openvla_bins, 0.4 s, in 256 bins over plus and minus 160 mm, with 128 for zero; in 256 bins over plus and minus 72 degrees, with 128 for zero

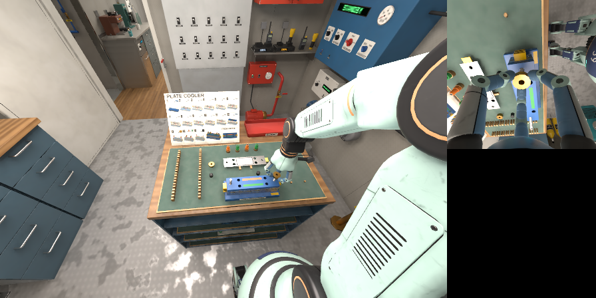R 225 109 630, 0 66 75, -56 62 -54, 26, tips 0 -21 146, 18 10 146, -18 11 146. Base. Head -5 49. Camera 680, 0 -66 -75

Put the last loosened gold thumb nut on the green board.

131 109 117 128 137 138 18 128 128 127 128 127 127 129 127 127 128 128 128 128 128
